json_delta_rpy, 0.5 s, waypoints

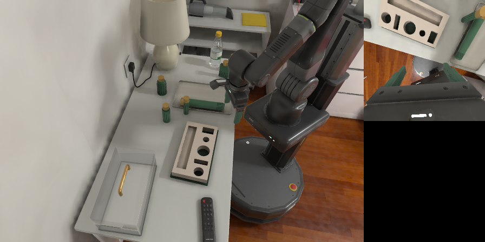R 330 -66 210, 0 0 -100, -37 -93 0, 99. Base. Camera 866 370 945, -36 -52 -77, -83 56 1

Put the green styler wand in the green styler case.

{"arm": {"position": {"x": -0.6, "y": -6.8, "z": -3.2}, "rotation": {"roll": -0.3, "pitch": -0.4, "yaw": -0.5}}}
